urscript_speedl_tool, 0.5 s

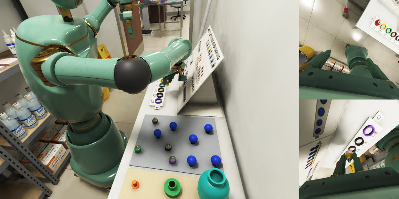R 42 407 668, -23 89 39, -85 1 -52, 23. L -137 239 972, 0 100 0, 10 0 -99, 110. Camera 489, -7 61 79, 99 11 0

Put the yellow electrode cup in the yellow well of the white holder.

speedl(in_tool([-0.067, -0.052, 0.035, -0.32, 0.00, -0.62]), a=5) # right
rq_move(222) # right
speedl(in_tool([0.000, 0.000, 0.000, 0.00, 0.00, 0.00]), a=5) # left
rq_move(0) # left
